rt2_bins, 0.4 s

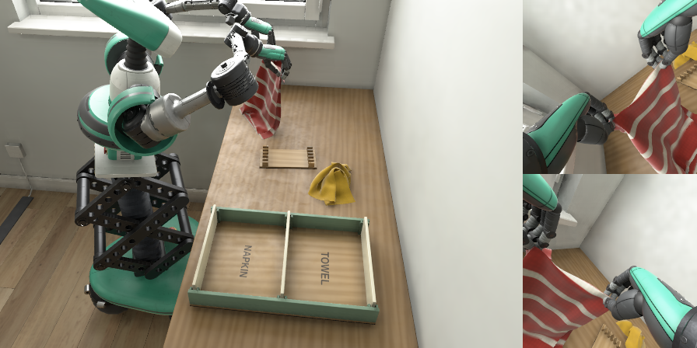R 544 28 254, 27 0 -96, 96 1 27, 0, tips 17 45 122, 21 59 126, 4 57 126, -12 51 122, -28 53 109. L 549 204 252, 18 -8 -98, -91 38 -19, 0, tips 16 -49 121, 21 -58 126, 5 -46 121, -13 -49 121, -27 -51 110. Base. Camera 96 -1254 975, 22 72 -66, 96 -28 0

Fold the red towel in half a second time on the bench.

0 142 127 111 128 128 128 255 128 128 128 128 128 128 128 128 128 128 128 128 128 128 128 142 127 111 128 128 128 255 128 128 128 128 128 128 128 128 128 128 128 128 128 128 128 128 128 128
